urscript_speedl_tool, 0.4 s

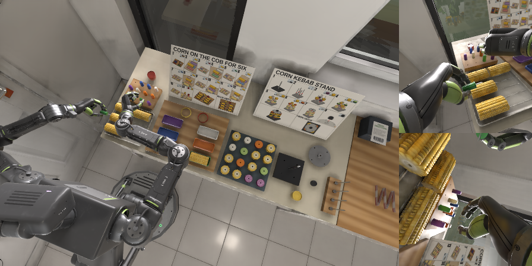R -318 1041 474, 58 49 65, -74 -2 67, 27, tips 15 27 125, 24 68 125, 6 69 125, -10 41 66, -22 39 59. L -508 1047 398, 46 88 -14, -32 1 -95, 12, tips 13 -34 124, 24 -62 125, 6 -59 125, -10 -42 56, -22 -41 51. Base. Camera 1159, 0 96 26, 100 0 0

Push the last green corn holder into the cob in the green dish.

speedl(in_tool([-0.003, 0.043, 0.003, -0.05, -0.09, -0.10]), a=5) # right
rq_move(184) # right
set_thumb([0.000, -0.006, 0.001]) # right
set_index([0.000, 0.000, 0.000]) # right
set_middle([0.000, -0.003, 0.000]) # right
set_ring([0.000, 0.000, 0.000]) # right
set_little([0.000, 0.000, 0.000]) # right
speedl(in_tool([-0.008, 0.021, 0.006, -0.01, 0.13, -0.02]), a=5) # left
rq_move(255) # left
set_thumb([0.000, 0.003, 0.002]) # left
set_index([0.000, 0.000, 0.000]) # left
set_middle([0.000, 0.000, 0.000]) # left
set_ring([0.000, 0.000, 0.000]) # left
set_little([0.000, 0.000, 0.000]) # left
set_base([0.000, 0.000, 0.000])
